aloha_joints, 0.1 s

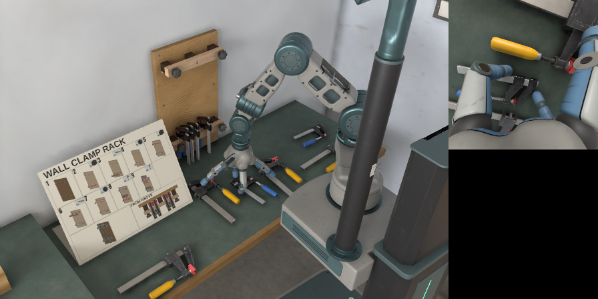R joints 43 -82 44 113 -1 21 61, 457 112 20, 1 2 -100, 92 -38 0, 65, tips 0 -42 157, 124 0 138, 0 42 158, -124 0 138. Torso joints 558. Base. Camera -533 855 1119, 65 -45 -61, -57 -82 0
[0.755, -1.429, 0.774, 1.976, -0.012, 0.371, 1.071, 0.40, 0.000, -0.042, 0.157, 0.124, 0.000, 0.138, 0.000, 0.042, 0.158, -0.124, 0.000, 0.138, 0.558, 0.000, 0.000, 0.000]

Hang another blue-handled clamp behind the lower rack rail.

[0.756, -1.427, 0.773, 1.978, -0.012, 0.369, 1.083, 0.40, 0.000, -0.042, 0.157, 0.124, 0.000, 0.138, 0.000, 0.043, 0.158, -0.123, 0.000, 0.139, 0.558, 0.000, 0.000, 0.000]
